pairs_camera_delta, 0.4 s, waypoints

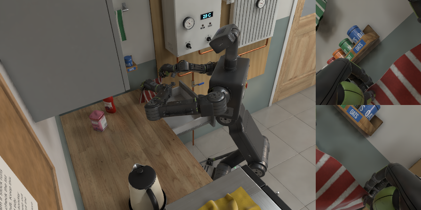R 33 -211 1811, -28 52 81, -79 -61 12, 0, tips 15 45 122, 21 58 125, 4 57 125, -13 53 122, -27 55 109. L -85 -115 1711, -48 34 81, 57 82 0, 0, tips 16 -43 123, 21 -57 125, 4 -56 126, -13 -51 122, -28 -52 110. Base. Camera 2002, -9 -78 -62

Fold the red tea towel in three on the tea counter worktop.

R: position x=+0 y=+0 z=+0 thumb thumb_x=+2 thumb_y=+12 thumb_z=-5 index index_x=-1 index_y=-10 index_z=-4 middle middle_x=+0 middle_y=-4 middle_z=-2 ring ring_x=+0 ring_y=+0 ring_z=+0 little little_x=+0 little_y=+0 little_z=+0 | L: position x=+0 y=+0 z=+0 thumb thumb_x=+1 thumb_y=-15 thumb_z=-6 index index_x=-1 index_y=+11 index_z=-4 middle middle_x=+0 middle_y=+5 middle_z=-2 ring ring_x=+0 ring_y=-1 ring_z=+0 little little_x=+0 little_y=-1 little_z=+0 | base forward=+0 left=+0 turn_left=-3.3
